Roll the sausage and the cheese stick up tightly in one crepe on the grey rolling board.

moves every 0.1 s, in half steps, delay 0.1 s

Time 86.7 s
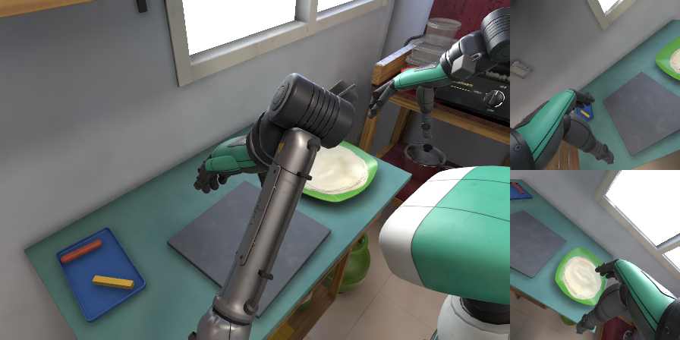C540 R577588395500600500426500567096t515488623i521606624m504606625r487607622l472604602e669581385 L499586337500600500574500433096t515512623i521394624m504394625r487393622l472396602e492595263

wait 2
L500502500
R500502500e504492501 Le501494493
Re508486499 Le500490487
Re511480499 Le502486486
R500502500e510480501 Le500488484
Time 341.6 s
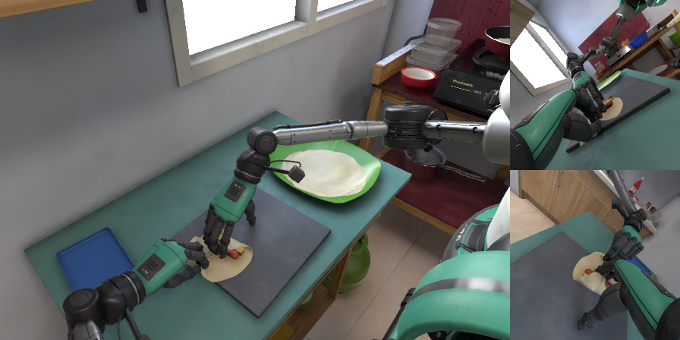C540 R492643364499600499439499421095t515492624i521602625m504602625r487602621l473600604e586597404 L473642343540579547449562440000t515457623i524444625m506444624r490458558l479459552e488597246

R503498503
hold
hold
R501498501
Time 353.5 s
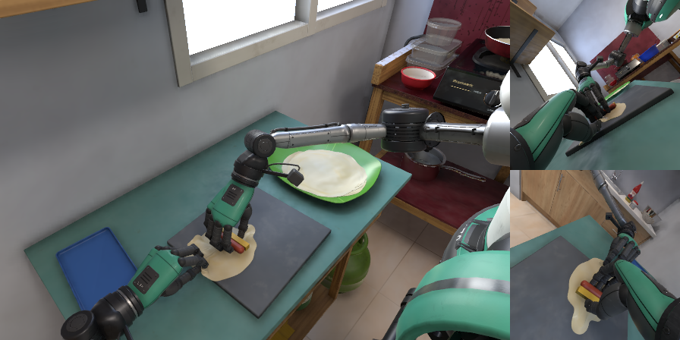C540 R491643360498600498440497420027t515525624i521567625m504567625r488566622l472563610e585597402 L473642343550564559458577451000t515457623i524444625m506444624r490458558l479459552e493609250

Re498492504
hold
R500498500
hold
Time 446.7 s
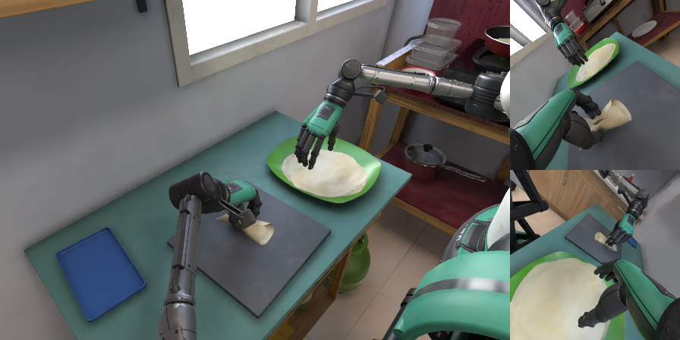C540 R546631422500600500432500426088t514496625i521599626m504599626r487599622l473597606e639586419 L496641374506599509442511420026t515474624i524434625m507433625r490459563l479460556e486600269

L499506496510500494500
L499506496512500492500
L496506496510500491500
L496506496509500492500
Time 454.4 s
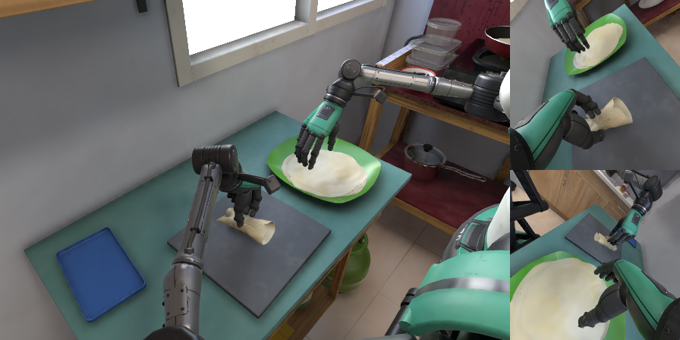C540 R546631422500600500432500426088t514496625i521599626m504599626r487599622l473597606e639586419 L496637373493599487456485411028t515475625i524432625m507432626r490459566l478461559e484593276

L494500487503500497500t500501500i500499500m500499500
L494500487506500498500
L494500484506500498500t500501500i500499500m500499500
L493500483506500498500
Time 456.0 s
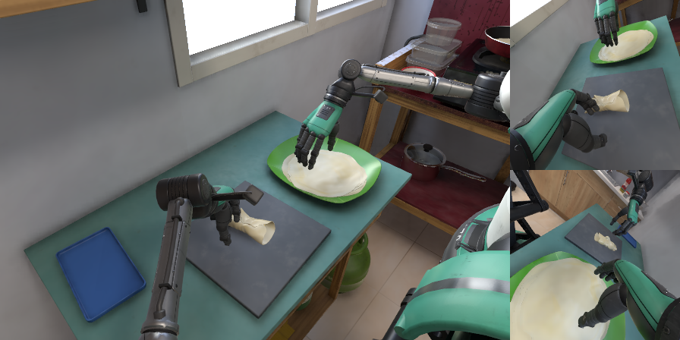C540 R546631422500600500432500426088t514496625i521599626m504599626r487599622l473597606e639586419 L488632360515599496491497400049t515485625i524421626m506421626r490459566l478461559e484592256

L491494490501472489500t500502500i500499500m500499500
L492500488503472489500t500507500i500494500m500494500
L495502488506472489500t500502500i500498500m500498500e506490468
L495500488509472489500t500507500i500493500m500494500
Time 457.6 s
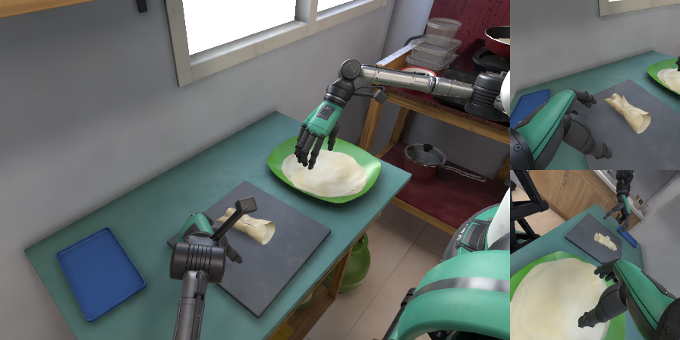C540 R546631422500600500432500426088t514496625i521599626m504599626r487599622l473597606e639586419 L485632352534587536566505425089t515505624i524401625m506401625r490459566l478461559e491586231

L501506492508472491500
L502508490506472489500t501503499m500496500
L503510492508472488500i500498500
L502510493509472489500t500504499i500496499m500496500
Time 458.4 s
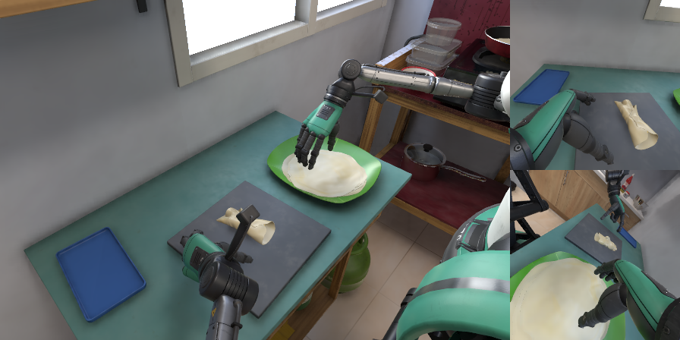C540 R546631422500600500432500426088t514496625i521599626m504599626r487599622l473597606e639586419 L486635350528576558590500456096t515513623i524394624m506394625r490459566l478461559e494587226

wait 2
Li498500500m499507500
Li495500500m498526495
Li493500500m499555472
Li494500500m501551455
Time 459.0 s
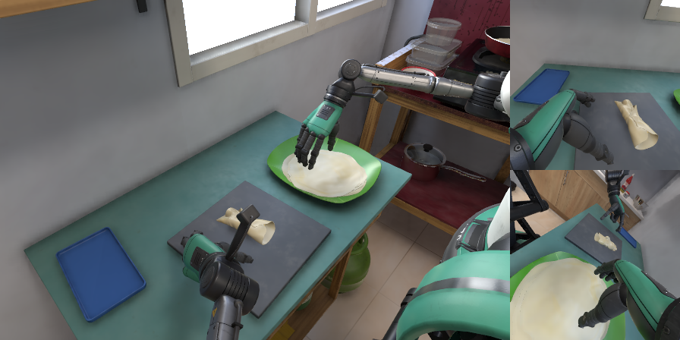C540 R546631422500600500432500426088t514496625i521599626m504599626r487599622l473597606e639586419 L486635350528576558590500456096t515513623i522394624m505406624r490459566l478461559e494587226

Lm503528462
Li498500500
Lm500502493
Lm500500495
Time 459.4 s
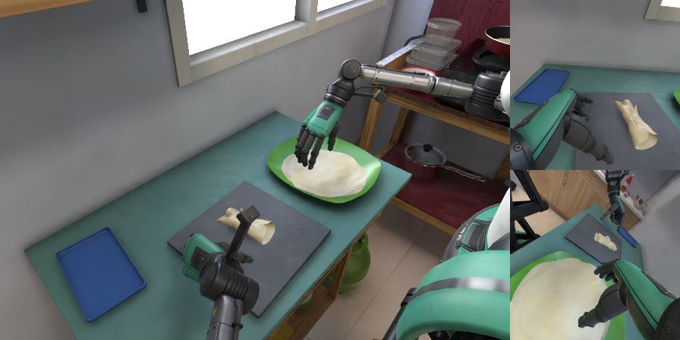C540 R546631422500600500432500426088t514496625i521599626m504599626r487599622l473597606e639586419 L486635350528576558590500456072t515512623i516394624m506456580r490459566l478461559e494587226

Lm500500496
Rt501499500i500501500r500499500
Rt501496499i501503500m501502500r500481498l500494502
Rt500494499i502505499m502505500r501454484l503465502
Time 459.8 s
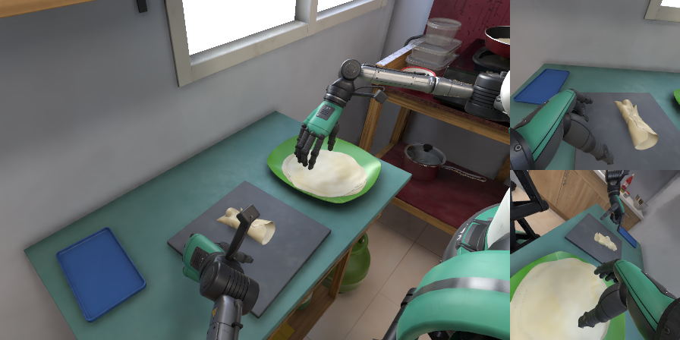C540 R546631422500600500432500426089t515495625i521599626m504599626r487599622l473597606e639586419 L486635350528576558590500456072t515513623i515395624m506456574r490459566l478461559e494587226

Rt500494499i502505499m502507500r502448459l507445481
Rt500496499r503466449l506454455
Rl503482454
Rl500499475
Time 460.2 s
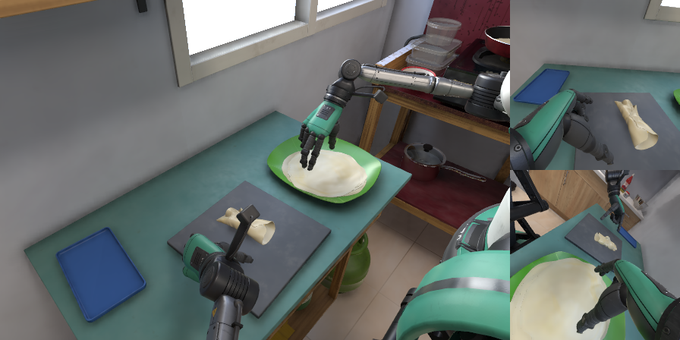C540 R546631422500600500432500426096t515489623i523605625m506605626r489541581l479540586e639586419 L486635350528576558590500456072t515513623i515395624m506456574r490459566l478461559e494587226

Rr500501497l500501495
R499500499r500500499l500500498 Lt500499500i500501500
R493498495500498500500
R485498492i500499501r500500499 L500502500t500498501i500501501
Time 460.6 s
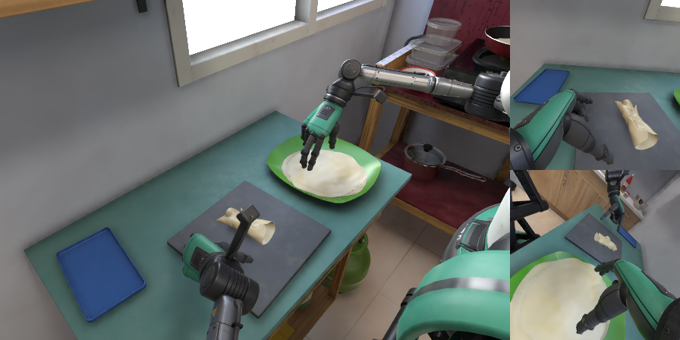C540 R546631422500600500432500426096t515488623i523606624m506606626r490540567l479538562e639586419 L486635350528576558590500456071t515512623i515396624m506456574r490459566l478461559e494587226

R474498486500496500500t500501500m500499499
R466496480500496500500t500502501i500498501m500498500 L500502500t501497501i499500500
R462496475501496499500t500505502i500498501m500496500r500500499l500501499 L499502501501502499500i500501500
R460496474501494499500t500502501m500497500r499500500 L500502503t500497501i500503501
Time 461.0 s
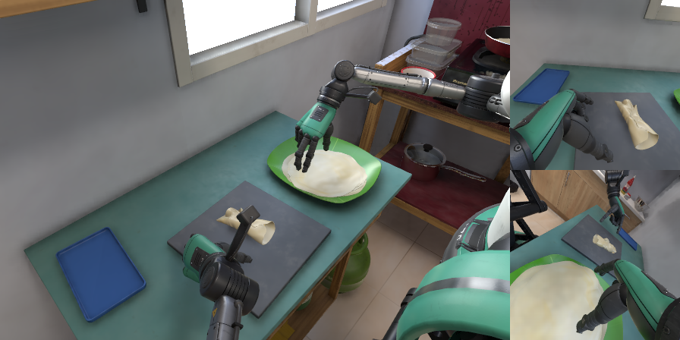C540 R541631419500600500434500425096t515489623i523603625m506605625r490540566l479539560e634588419 L486636350528576558590500456068t515510624i515397625m506456574r490459566l478461559e494587227

R459496472500494500500 L500502503t500496501i500505501m500500499r500500499l501500499
R461498471500494500500t500501500m500499500l500500501e463500501 L500502503503500500500t500496500i500504500m501500500r500500501l501500500
R462500469500494500500t500503501m500498501l501500500 Lt500498501i500503501m500500499r499500500
R465498470501494501500t500503501m500498500r500500498l501500499 L501502501501500499500t500498500i500501500m500500498r500500499l500500499
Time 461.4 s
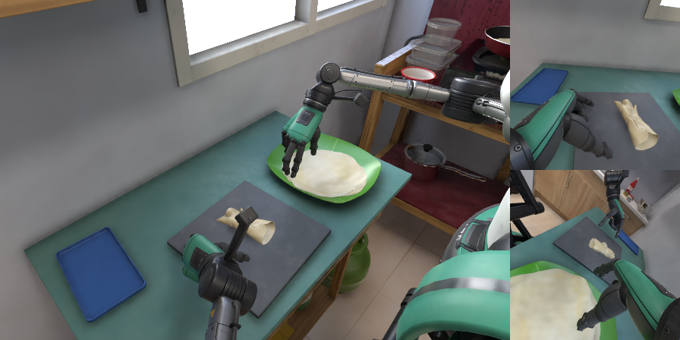C540 R532630414501600500438501422094t515492624i523601626m506602625r490540566l478540559e625589420 L485636350529576559589500455060t515505625i515403626m506456574r490459565l479461559e494588227

R465498470501494501500t500501500i501499500r501500500l501500500 L500500503t500497500i500502500m500500501r500500501l500500501
R464500468t500502500i500502499r501500500 L500502503501502499500t500498500i500501500m500501500r500500499l500501500
R464500468500496500500t500499499i500503499m500499500r500500501 L500502503t500501499i500499499m500500501r500500501l500500501
R465500470500494500500t500502500i500502499m500497500 L500502503t500497499i500502499
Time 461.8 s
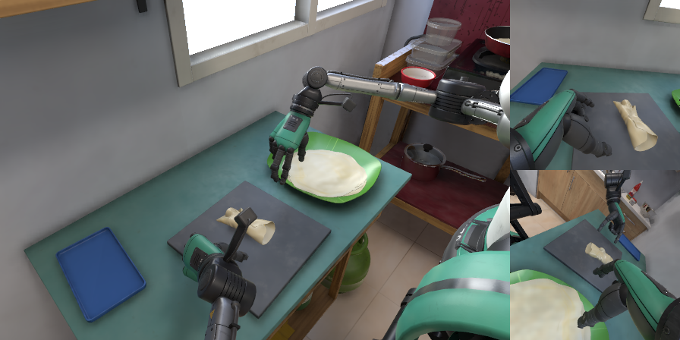C540 R524630407500600501441501419089t515495625i523597627m506600625r490540566l479539559e617590419 L486637351530575559589500455056t515502625i515405626m506457574r490460566l479461559e494588227

R465498467500494500500i501501499 L500502503
R467498465500494500500t500503500i501501499m501497500 L500502503503500500500t499495500i500505500
R467498465501494501500i500503498 Lt499496501
R468500467501494501500t500502500i500504498m500498500 L501500501501502499500t500495501i500505501m500500498r500500498l500500498
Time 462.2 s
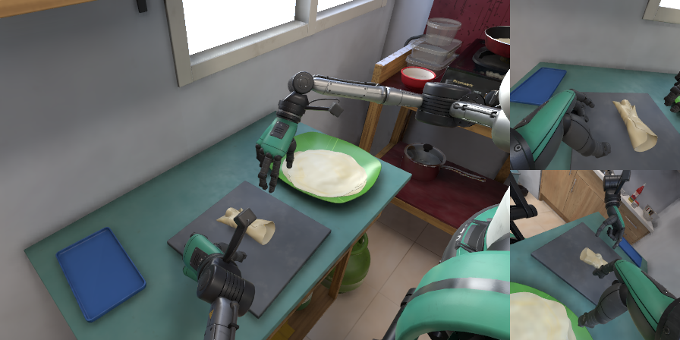C540 R517630401501600501444501417085t515496625i523595627m506597625r490540566l479539559e609590417 L485637352530574559589500454052t515499624i515407625m506457574r490460566l479461560e494589227

R469500466500494500500i500508498e467494490 L500502503501502499500t500496500i500504500m500500501r500501500l501500500
R469500466501494499500t500502500i500507498r500500499l500500499 L500502503t500499500i500502500m500500499r500500499l500500499
R468498467i500503498m500498500r500500501l500499500 L500502503501500499500t500501500i500499500m500500501r500500501l500500501
R468498467500496500500t500503500i500493499m500497500r500500501 L500502503t500497500i500504500
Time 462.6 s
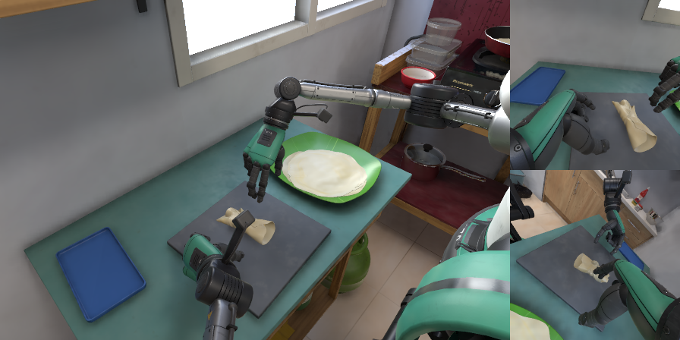C540 R509630393501600502448502414084t515499625i523600626m506595625r490540566l479539559e601590414 L485638352532573560589500453044t515494625i515413626m506457574r490460565l479461559e494589228

R471498467500494500500i500501500m500498500r500501500 L500502503t500497500i500504500
R471500464501494501500t500503500i500502500m500498500r500500498l500501499 L500502503
R471502459503496500500t500503500i500495500m500495500r500500499l500501500 L500502503503502500500t500498500i500504500
R471502456504500499500t500504500i500489500 Lt500497500i500504500
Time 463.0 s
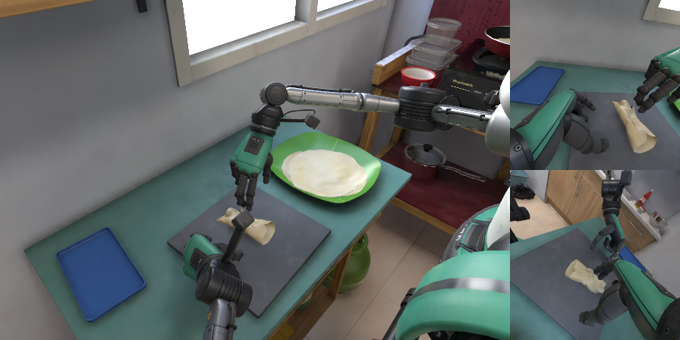C540 R503630386501600502452502412079t515502625i523600626m506592625r490541566l479539559e593590411 L485638353532573561589500453041t515492625i515416626m506457574r490460566l478461560e494590228

R474506453506500498500i501490500m500495500r500500501l500500501 L499502501501500499500i500504500
R477510453507500496500t500506500i501490500m500495500 L500502503501500499500t500495500i500505500
R482516465510500496500t500503500i500491500m500495500 L500502503t500497500
R489518475512500495500t500503500i500497500m500495500e477488486 L500502503t500497500i500504500
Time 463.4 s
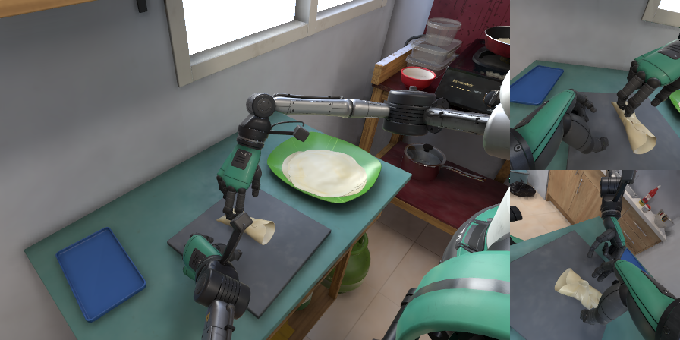C540 R497632376504600506452507412064t515507625i524586626m506586625r490540566l478539560e586589406 L485639353533572562588500453035t515489625i515421626m506457574r490460566l478461560e494591228

R494524484515500492500t500503500i500496500m500495500 L501502504501502499500t500496500
R496528493516500491500i500496500m500495500 Li500502500
R499526496513500494500t499504500 Lt500495500
R499518499510500496500t499504500 L499500501t500498499i500504499
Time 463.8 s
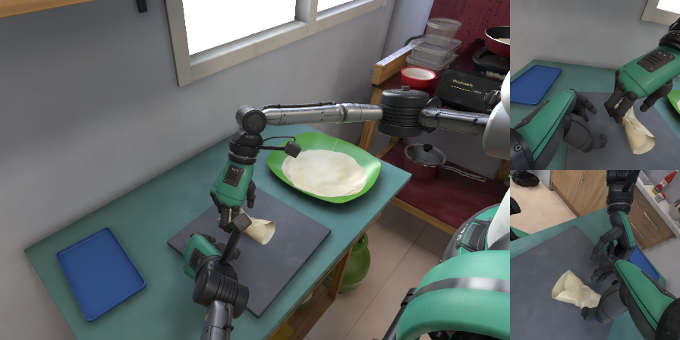C540 R495637373509598516453519414054t516511625i524579626m506579625r490540566l478539560e581587403 L485639354534571562588500452028t515484625i515425626m506457574r490460566l478461560e494591229

R500510500506500498500t500504500 Lt500498499m500500498r500500498l500500498
Rt500502500i500498500m500499500r500500499l501500499 L501500501t500499500i499500500m500500501r499500500l501500500
Rt500501500i500500499m501500500r500499500l501500500 Li500498500m500500501r500500501
Rr500500501 Lr500500501l500500501
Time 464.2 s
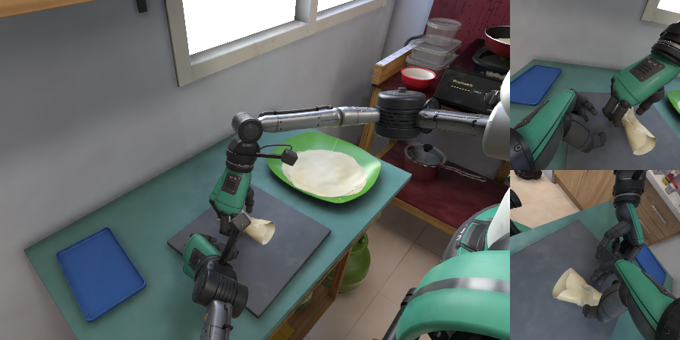C540 R495640373512597521453524415048t515515625i524578626m506577625r490540566l479539560e579587401 L485639354534571562588500452024t515481624i515428625m506457573r490460565l479461559e494591229

Rt500501500i500501500r500500501
R501500499
R501502499499500501500t500502500i500498500m499499500
R501506499t500504500i500498500m499498500r500500499l500500499
R500506500499500501500t500502500i500498500l500499500
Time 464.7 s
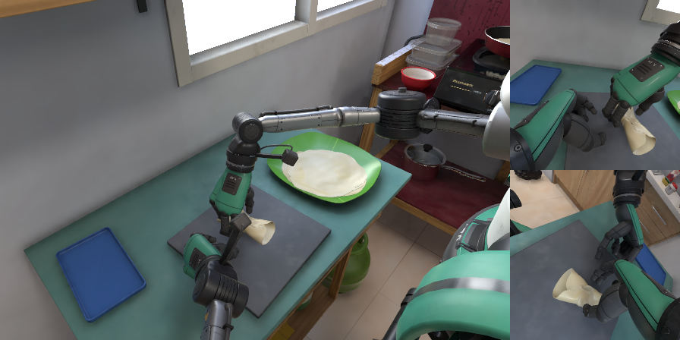C540 R495640372511597521453523415046t515516625i524577625m507577625r490540567l479539560e579588402 L485639354534571562588500452024t515481624i515426625m506457574r490460566l478461560e494592229

R499506501497500503500t500503500i500498500m500498500l500500499
R500504503t500503500r500500498l500500499
R503504503t500501500r500500501l500500501
R503502503t500503500i500498500m500498500r500500499l500500499
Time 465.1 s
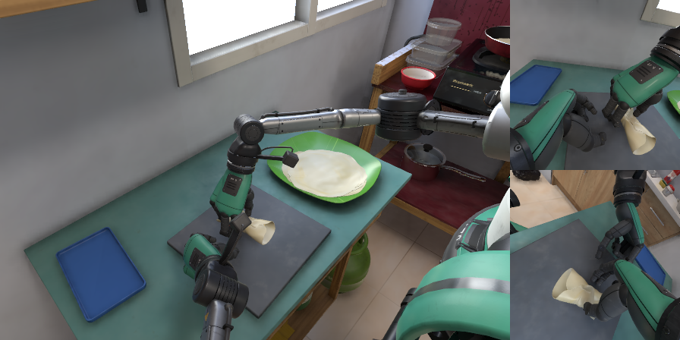C540 R495641373510598519453521414040t515520625i524575625m506575625r490540565l479539559e580589402 L485639354534571562588500452024t515481625i515426625m506457574r490460566l478461560e494592229

R503502503t500501500m500498500r500500501l500500501
Rt500504499l501500500
R501500501i500499500m500499500r500501499l500500499
R501498501501500499500t500502500i500496500m500496500r500500501l500500501
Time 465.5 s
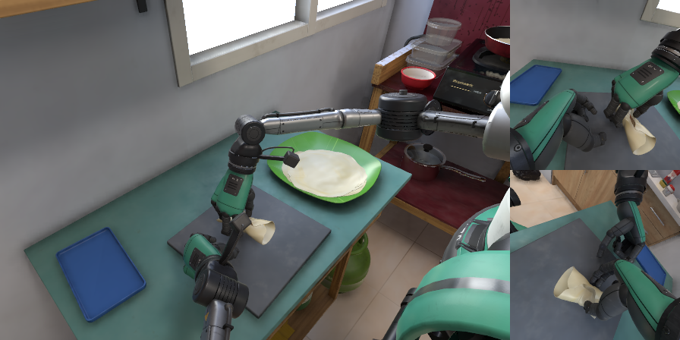C540 R495642373510598519453521414037t515521625i524573625m506573625r490540565l479539559e581589402 L485639354534571562588500452024t515481624i515426625m506457574r490460566l478461560e494591229

R501498501t500501500i500499500m500499500r500500499l500500499
R500500500501500499500i500498500m500498500r500500501l500500501
R501500501t500501500
Rt500502500r500500499l500500499
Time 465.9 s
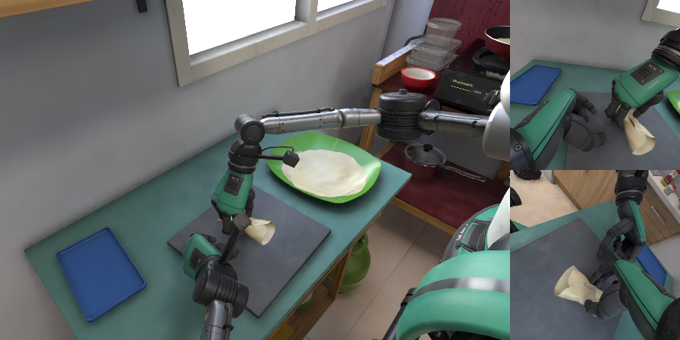C540 R496642373511597520453522415032t515524624i524571625m506571625r490540565l479539559e580589402 L485639354534571562588500452024t515481624i515426625m506457574r490460566l478461560e494591229

Ri500499500m500499500r500500498
Ri500498500m500498500r500500497l501501498
Rt500502500
Rl500500499
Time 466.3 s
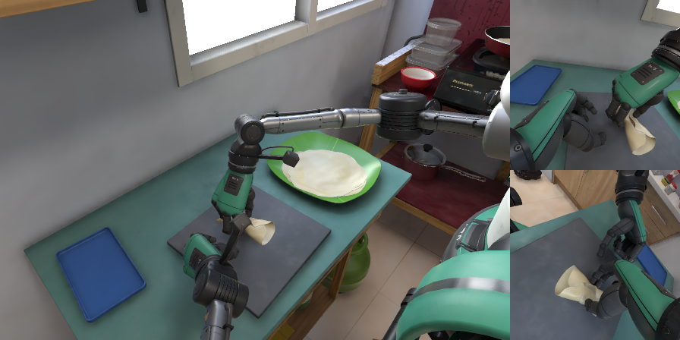C540 R496642374511597520453523415029t515525624i524569625m506569625r490540564l479539558e580589402 L485639354534571562588500452024t515481625i515426625m506457574r490460566l478461560e494591229

Ri500498500m500498500
Rt500503499m500498499
hold
Rm500498499
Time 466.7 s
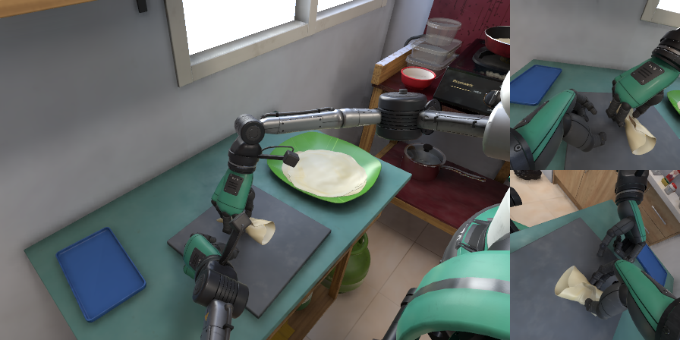C540 R496642374511597520453523415027t515526624i524568626m506568625r490540563l478539557e580589402 L485639354534571562588500452024t515481624i515426625m506457574r490460566l478461560e494591229

Rt500502500
hold
R503500500499500501500
R503500500494500502500 L503500500
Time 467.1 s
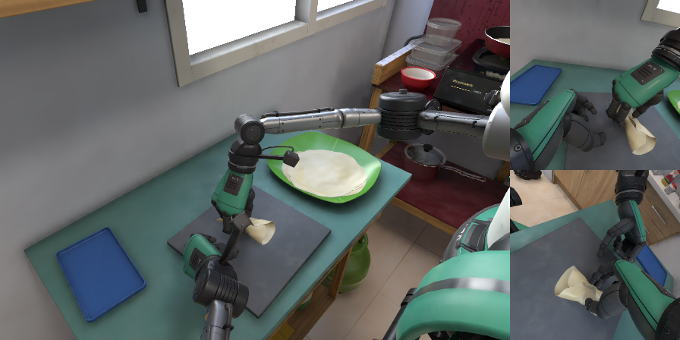C540 R496642374511597520453523415026t515527624i524568626m506568625r490540563l478539557e580589402 L485639354534571562588500452024t515481624i515426625m506457574r490460566l478461560e494591229

R503498503493500504500 L504500502
R501498504490500506500 L504500504
R501498504487500506500 L502500506e497500505
R502496506485500508500i500498500 L504500507
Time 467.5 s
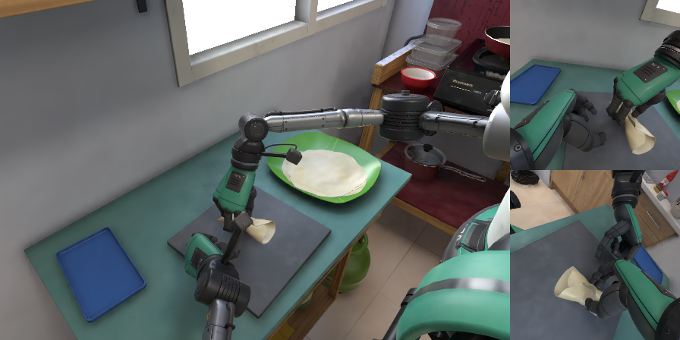C540 R496641374508599515453517414026t515527624i524568626m506567625r490540563l478539557e583590403 L486640355534571562588500452024t515481624i515426625m506457574r490460566l478461560e494592229

R502498506485500508500 L505500506
R502498506485500508500 L505500506
R504498504485500508500m500499500 L507500507
R504498504485500508500t500502500 L504500507
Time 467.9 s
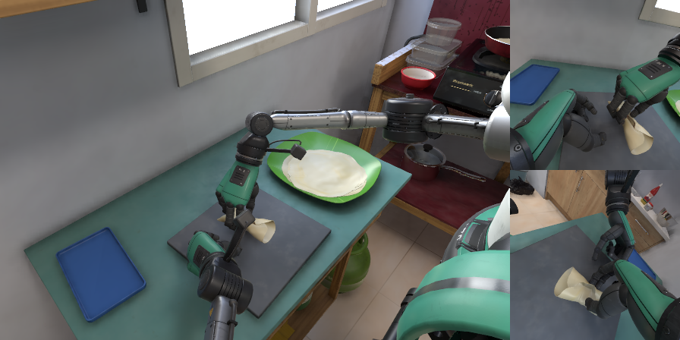C540 R496641374502600504452505412025t515527624i524567626m506567625r490540563l478539557e586593405 L487640356534571562588500452024t515481624i515426625m506457574r490460566l478461560e494593231

R504498507485500508500 L502502506
R504498507485500508500m500498500 L502502506
R504498504483500507500t500502499i500498499 L505502506
R502500506485500508500 L505500506
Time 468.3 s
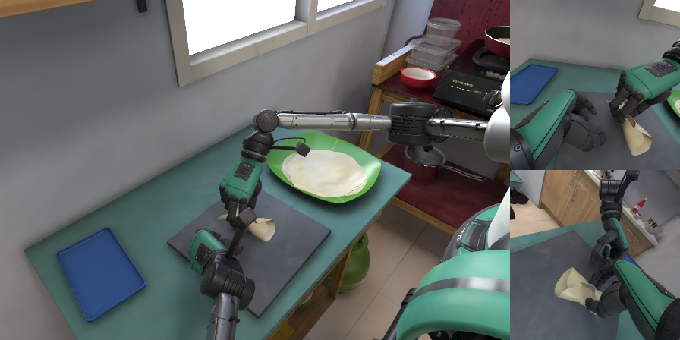C540 R497640375496600494452492412024t515528624i524567626m506567625r490540563l478539557e590596406 L487640358534571562588500452024t515481625i515426625m506457574r490460566l478461560e494594232

R502500506485500508500t500502500 L505500506
R504500504485500508500 L504500507
R505500506485500508500 L504502507
R504500507485500508500 L505500506
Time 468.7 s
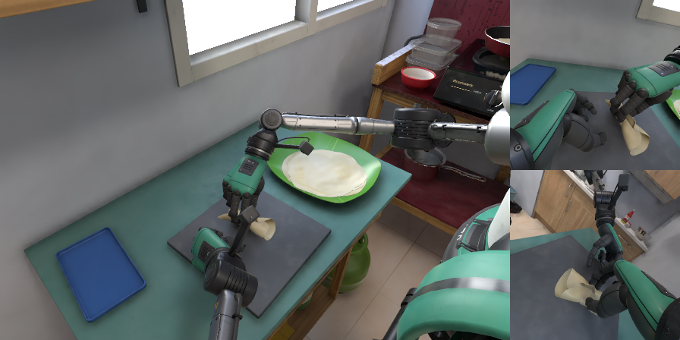C540 R497640376489598481453478414023t515528624i524566625m506566625r490540563l478539557e593600406 L489640359534571562588500452024t515481625i515426625m506457574r490460566l478461560e493596233

R502500506485500508500 L505500506
R503502503485500508500 L504500507
R504502504484500509500e511512501 L504500507
R502500506484500509500t500499500r500500502l500500502 L504500507
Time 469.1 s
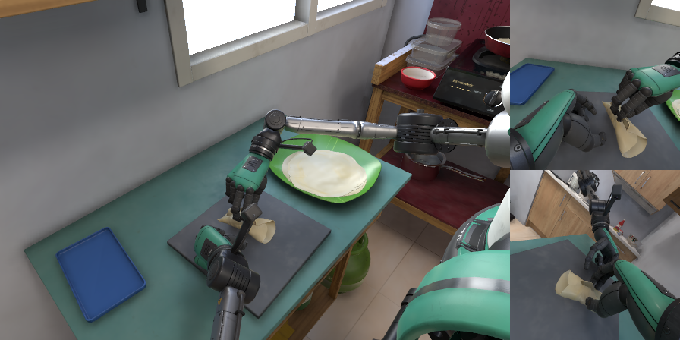C540 R498640377484594471455466417021t515529624i524565625m506565625r490540563l478539557e596603406 L490641361534571562588500452024t515481624i515426625m506457574r490460566l478461560e493597234

R502498506485500508500 L504500507
R504498504485500508500r500500502 L504500507
R504500504485500508500r500500502l501500501 L505502506
R504502504485500508500 L502502506
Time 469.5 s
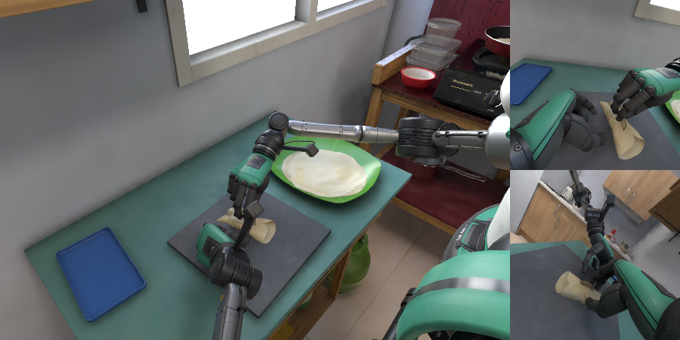C540 R498639378478589460457454422022t515528624i524565625m506565625r490540565l478539559e598606405 L490641362534571562588500452024t515481625i515426625m506457574r490460566l478461560e493599236

R504502504485500508500 L502502506
R502500506485500508500 L504500507
R501500504485500508500 L504500507
R501502504485500508500 L504500507
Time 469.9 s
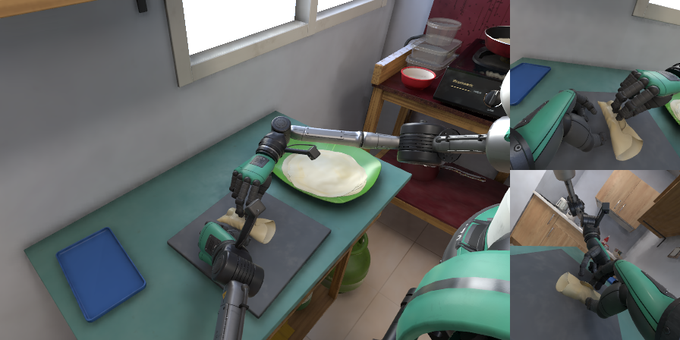C540 R499639379472583451460444427022t515528624i524565625m506565625r490540566l479539559e599609404 L491641364534571562588500452024t515481625i515426625m506457574r490460566l478461560e493600237

R503502503485500508500 L502502506
R503502503487500506500 L502502506
R503502503490500506500 L504500504
R503500503493500504500 L504498504
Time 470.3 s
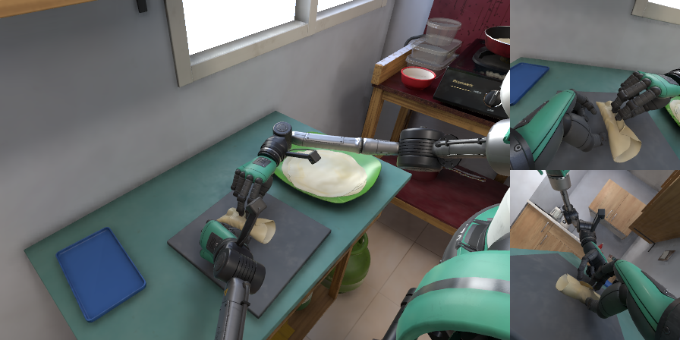C540 R499640379468576443464435434022t515528624i524565625m506565625r490540566l479539559e598611401 L492642365534571562588500452024t515481625i515426625m506457574r490460566l478461560e493601238

R501500501496500501500
L501500501
hold
hold
Rt500499500i500501500m500502500
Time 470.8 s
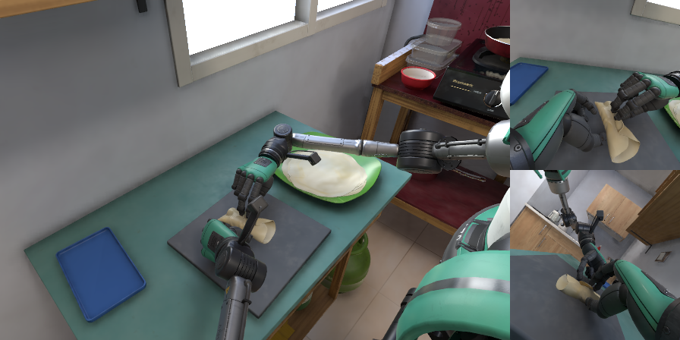C540 R499640379467574441464432436022t515528624i524565625m506565625r490540566l479539559e598612401 L492642366534571562588500452024t515481625i515426625m506457574r490460566l478461560e493602239

R500498497506500498500 L500498497
R498496494513500494500t500497500i500503500m500503500 L499498496
R498494494515500492500t500498500 L498498494
R498494494515500492500t500497500i500503500m500503500 L495500494
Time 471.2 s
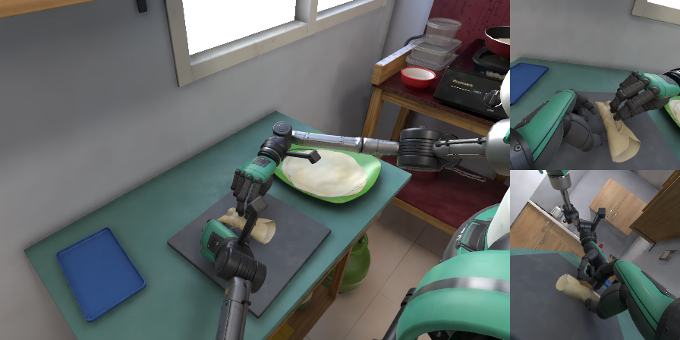C540 R499640379469577444463436433025t515527624i524567625m506567625r490540566l479539559e599611401 L492642365534571562588500452024t515481625i515426625m506457574r490460566l478461560e493601239

R499496496515500492500 L496500493
R499498496515500492500t500497500i500503500m500503500 L495498491
R496498496515500492500e496480514 L495496491
R496496493515500492500t500497500i500503500m500502500 L495498491
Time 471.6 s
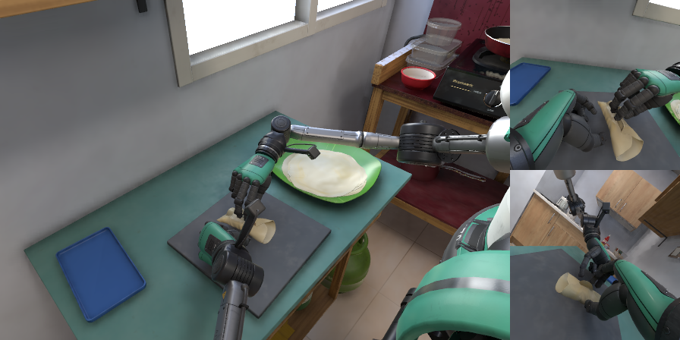C540 R498639378474585454459447425032t515523624i524571625m506571625r490540566l479539559e598609403 L491641363534571562588500452024t515481625i515426625m506457574r490460566l478461560e493600237

R496496493515500492500 L495498491
R498498494516500491500t500497500i500502500m500502500 L495498491
R498498494516500491500 L496498490
R496498493515500492500t500497500i500502500m500503500 L498498491
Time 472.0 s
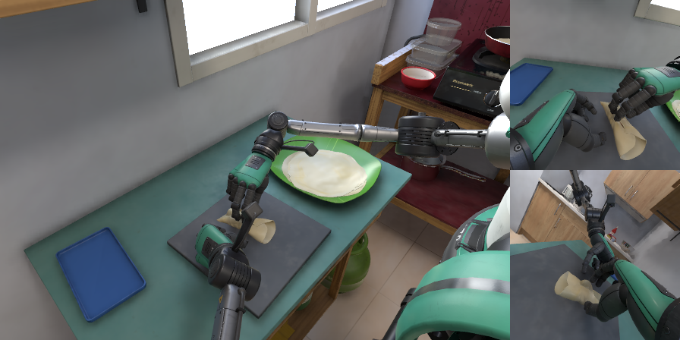C540 R498639377480591464456459420038t515520624i524573625m506573625r490540566l479539559e597605406 L490641362534571562588500452024t515481624i515426625m506457574r490460566l478461560e493599235

R498498491515500492500 L498498491
R498500491515500492500t500498500i500502500m500502500 L495498491
R496502493515500492500 L495498491
R496502493515500492500t501498500i500502500m500502500 L495500491
